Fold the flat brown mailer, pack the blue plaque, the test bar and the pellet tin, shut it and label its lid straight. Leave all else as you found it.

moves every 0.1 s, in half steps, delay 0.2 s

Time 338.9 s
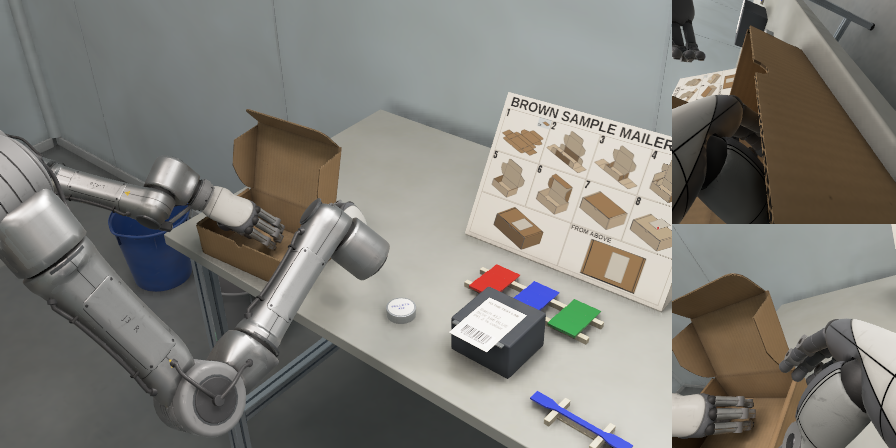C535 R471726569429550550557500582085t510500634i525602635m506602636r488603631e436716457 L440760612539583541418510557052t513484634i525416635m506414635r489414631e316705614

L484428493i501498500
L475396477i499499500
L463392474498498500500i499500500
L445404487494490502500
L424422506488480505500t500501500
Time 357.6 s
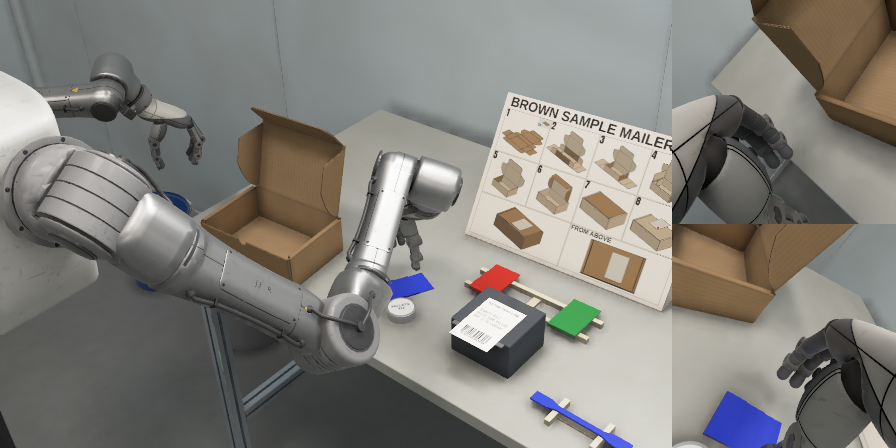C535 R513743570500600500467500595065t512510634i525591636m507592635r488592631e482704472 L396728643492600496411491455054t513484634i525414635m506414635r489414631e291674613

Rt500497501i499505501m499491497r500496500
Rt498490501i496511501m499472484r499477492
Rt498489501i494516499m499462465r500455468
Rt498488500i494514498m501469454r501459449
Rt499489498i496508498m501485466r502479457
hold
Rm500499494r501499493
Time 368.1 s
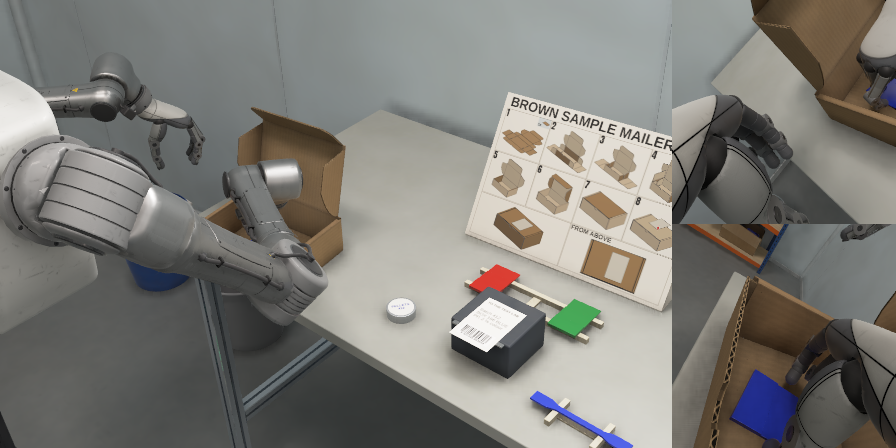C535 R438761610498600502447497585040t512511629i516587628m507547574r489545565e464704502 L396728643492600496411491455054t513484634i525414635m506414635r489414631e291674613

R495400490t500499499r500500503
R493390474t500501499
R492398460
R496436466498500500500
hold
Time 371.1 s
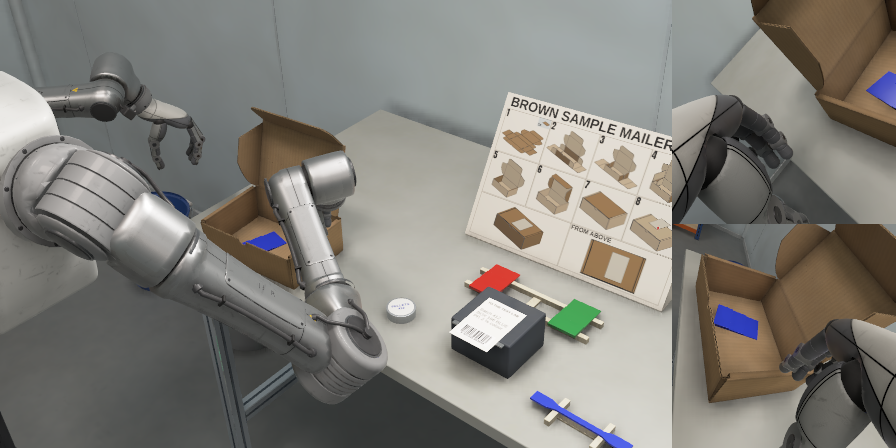C535 R477735567499600502485498599086t511502634i524605637m506603635r489603631e485704456 L396728643492600496411491455054t513484634i525414635m506414635r489414631e291674613

R584500420498524500500i500496499m500495500r500495500e506488428
R584500420498524500500t500503500i501496498m500495500r500495500e502488430
R584500422498522500500t501503500m500496500r500496500
R584498426498522498500i500496499m500496500r500496500
R584500426498524498500t501503500i500495500m500496500r500496500
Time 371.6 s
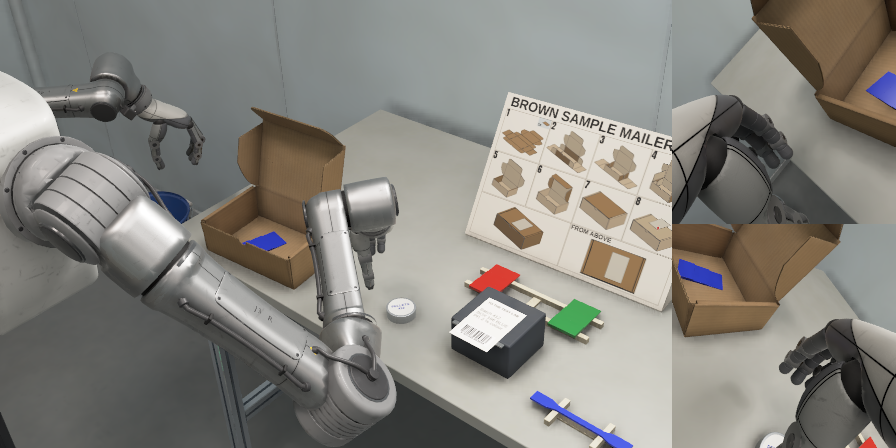C535 R497735549499600502503498600076t511505634i525600636m506596635r489596631e487701439 L396728643492600496411491455054t513484634i525414635m506414635r489414631e291674613

R582500426500524500500t501503500i500494500m500496500r500496500
R578500426500522500500t501504500i500495500m500496500r500497500
R578502424498522500500t501504500i500495500m500496500r500496500
R580502424498524498500t501504500i500495500m500497500
R580502424498524498500t501504500i500495500m500496500r500496500
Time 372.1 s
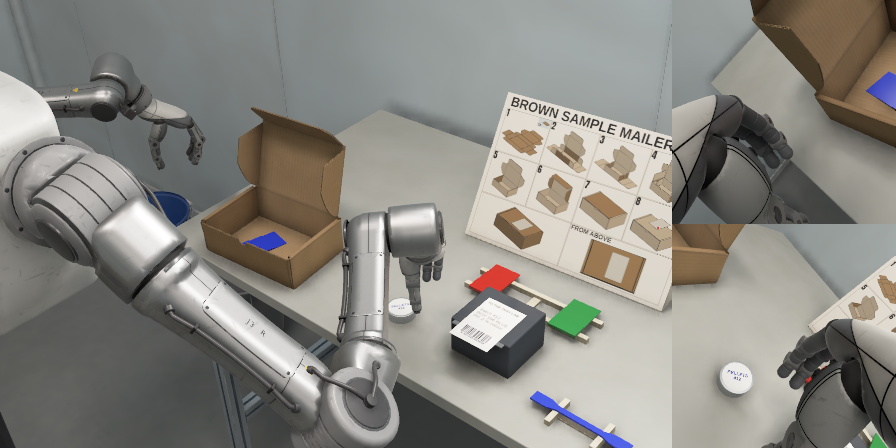C535 R518735530499600502523499597065t512510634i525593635m506589635r489590631e487695423 L396728643492600496411491455054t513484634i525414635m506414635r489414631e291674613

R582502422498524500500t501504500i500495500r500496500
R584500422500524500500t501504500i500495500m500496500r500496500
R582500422500524498500t501504500i500495500m500497500r500497500
R582498422498522498500t501504500i500495500m500496500r500496500
R582498422498522500500t501504500i500496500m500496500e501486484
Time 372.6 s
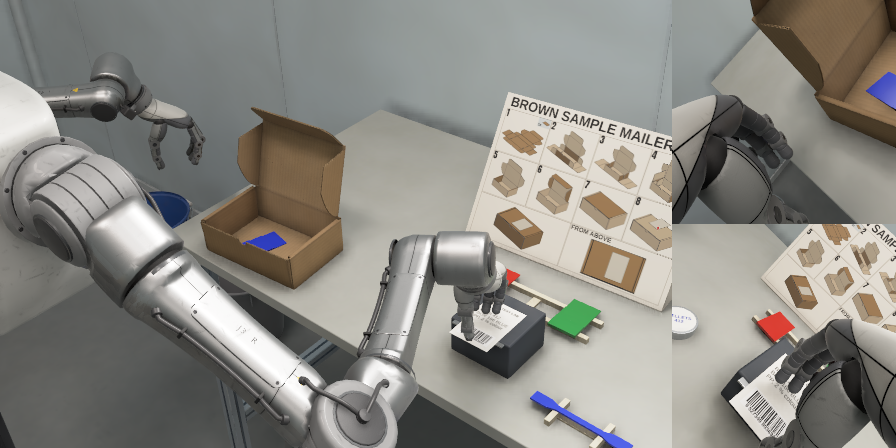C535 R540736511499600501543499590052t513516634i525585635m506584635r489584631e486689412 L396728643492600496411491455054t513484634i525414635m506414635r489414631e291674613

R584498422498524500500t501504500i500495500m500496500r500496500e503488490
R582502422498524498500t501504500m500497500r500496500
R582502422498524498500t501504500i500496500m500496500r500496500
R580502424500524498500t501504500i500497500r500497500
R572498432500522498500t500501500i500499500m500499500r500498500
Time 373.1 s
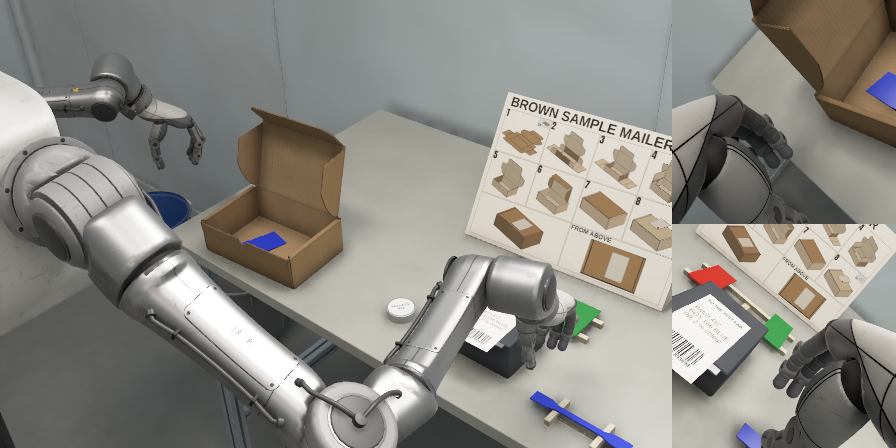C535 R562736491499600500561500579039t514523634i525578635m506578635r489578631e487684407 L396728643492600496411491455054t513484634i525414635m506414635r489414631e291674613

R544498456498514498500t500505499i500497499m500499499
R515498483t500502500i500499500m500499500
Rt500502500i500499500
Rt500505499i500497500m500498500
Rt500499500i500501500m501500500
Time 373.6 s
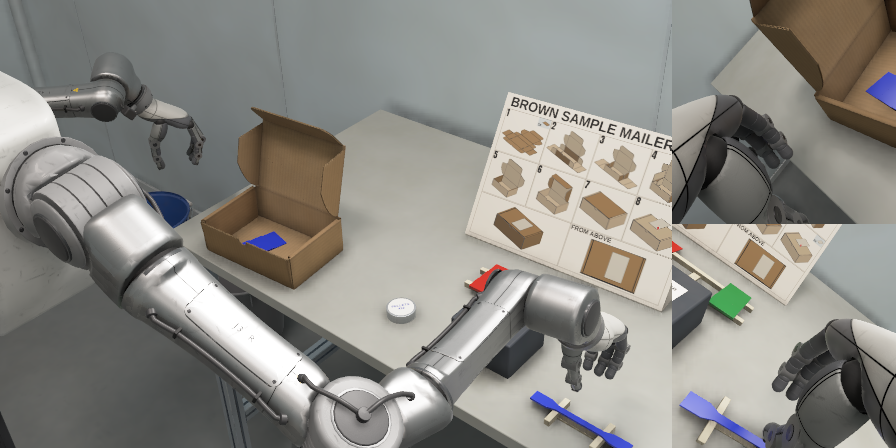C535 R574737479500600500570500571031t515527634i525574635m506575635r489576631e488682406 L396728643492600496411491455054t513484634i525414635m506414635r489414631e291674613

Ri500501500
Rm500501500
R496498502
hold
hold
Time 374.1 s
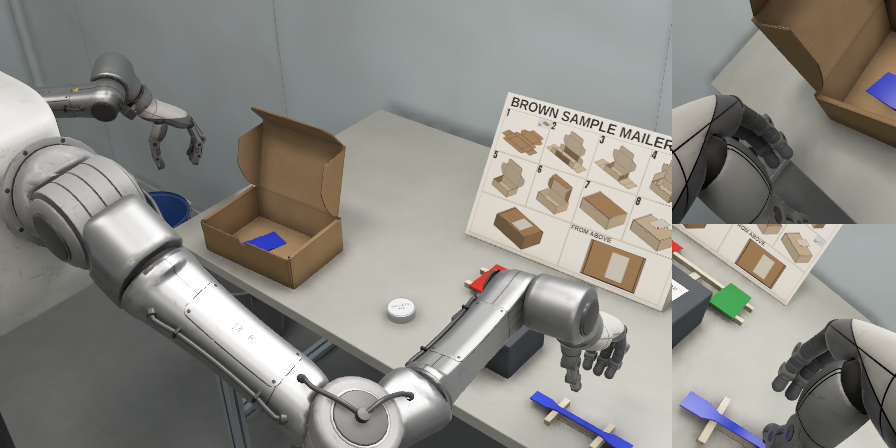C535 R574737479500600500570500571032t515527634i525574635m507575635r489576631e488682406 L396728643492600496411491455054t513484634i525414635m506414635r489414631e292674613

hold
R496534502
R494572502500502500500
R494592502
R496584502
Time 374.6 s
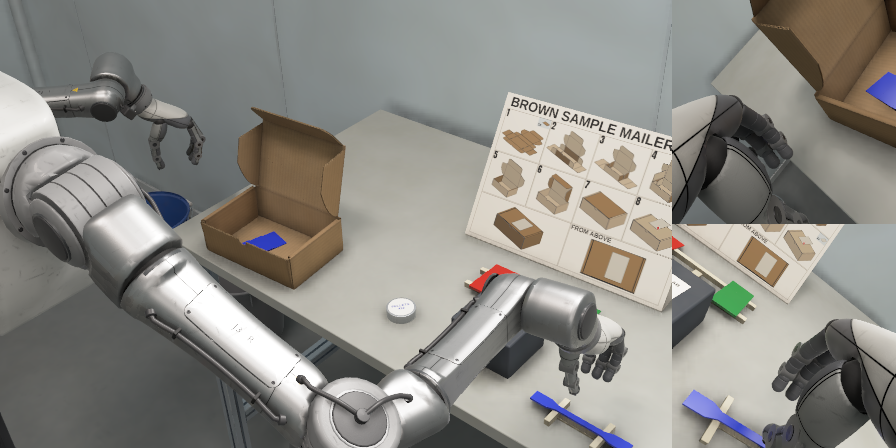C535 R573741480500600500570500571032t515527634i525574635m506575635r489576631e488683407 L396728643492600496411491455054t513484634i525414635m506414635r489414631e292674613

R496560502
R496534502
R496520500
R494518500
R496510498
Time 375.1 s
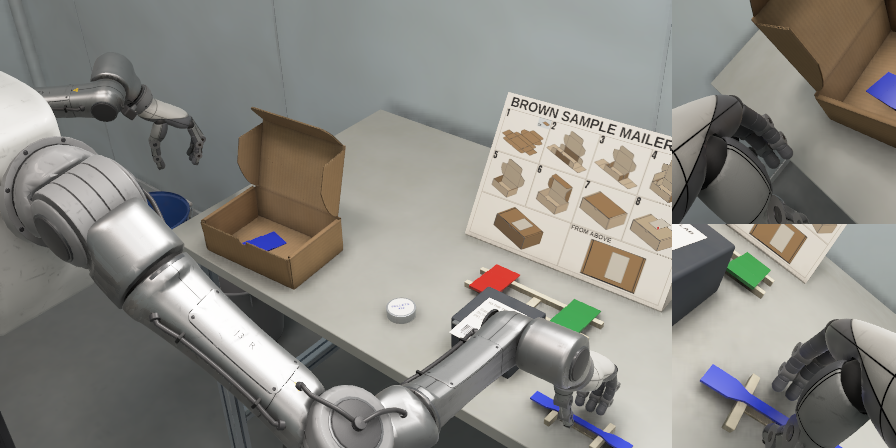C535 R573758481500600500571501571032t515527634i525574635m506575635r489576631e485691413 L396728643492600496411491455054t513484634i525414635m506414635r489414631e292674613

hold
hold
Rt500501500i500499500m500499500r500498500
Rt501504500i500496500m500496500r500495500
Rm500496500r500495500
Rt501503500i500496500m500496500r500495500
